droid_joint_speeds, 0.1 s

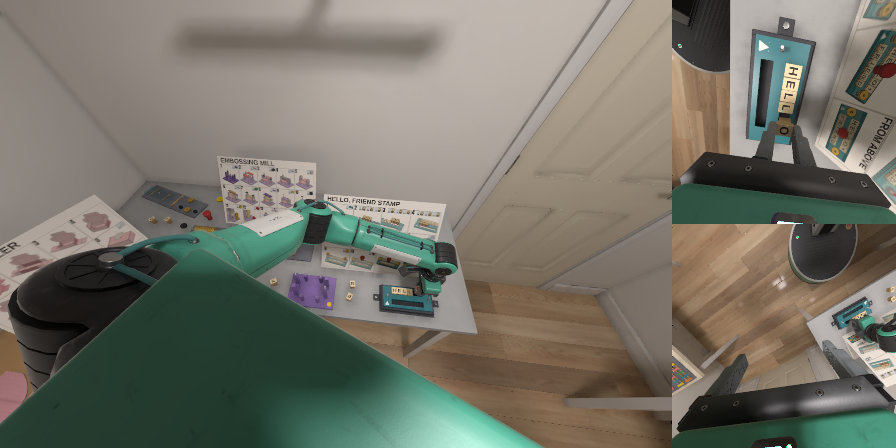R joints 49 77 -25 126 -82 115 -134, 406 -412 494, 0 0 -100, 0 100 0, 110. L joints 56 5 -91 75 58 -77 5, 527 -72 74, 0 0 -100, 93 37 0, 23. Torso joints 837. Base. Head 29 52. Camera 122 33 821, 54 30 -78, 48 -88 0

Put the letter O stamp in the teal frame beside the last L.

[0.00, 0.00, 0.00, 0.00, 0.00, 0.00, 0.00, 0.00, -0.02, 0.00, -0.01, -0.01, -0.01, 0.02, 0.00, 1.00, 0.000, 0.000, 0.000, 0.00, 0.00, 0.00]
